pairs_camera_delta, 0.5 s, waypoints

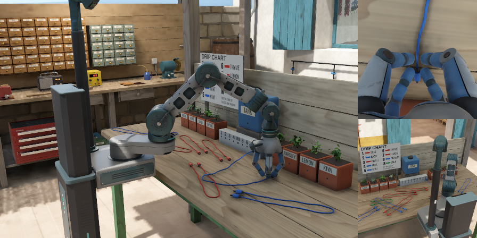R 370 223 1511, 3 97 24, 18 -24 95, 22, tips 0 -21 157, 21 0 157, 0 21 157, -20 0 157. Base. Camera 1466, -3 -97 -24

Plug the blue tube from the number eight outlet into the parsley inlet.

position x=+1 y=+17 z=+5 rotation rx=-0.1 ry=+0.0 rz=-0.1 grip=-8 thumb thumb_x=+0 thumb_y=+4 thumb_z=+0 index index_x=-4 index_y=+0 index_z=+0 middle middle_x=+0 middle_y=-4 middle_z=+0 ring ring_x=+4 ring_y=+0 ring_z=+0 | base forward=+0 left=+0 turn_left=+0.0
